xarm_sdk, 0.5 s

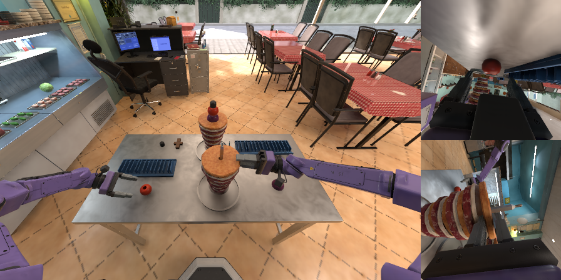R 465 -110 274, 13 99 0, 0 1 100, 24. L 460 388 64, 8 -84 -54, 100 10 0, 78. Base. Head 0 45. Camera 131 0 717, 71 0 -70, 0 -100 0
right.set_servo_cartesian([464.8, -110.0, 274.5, 90.3, 0.2, 172.6])
right.set_gripper_position(214)
left.set_servo_cartesian([459.8, 387.5, 63.9, -179.9, 57.2, 95.7])
left.set_gripper_position(709)
base.move(0.0, 0.0, 0.0)
head.move(0.1, 44.8)

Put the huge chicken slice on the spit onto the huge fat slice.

right.set_servo_cartesian([463.9, -121.9, 274.6, 90.1, 0.1, 172.6])
right.set_gripper_position(212)
left.set_servo_cartesian([460.5, 387.5, 63.8, -179.8, 57.2, 95.7])
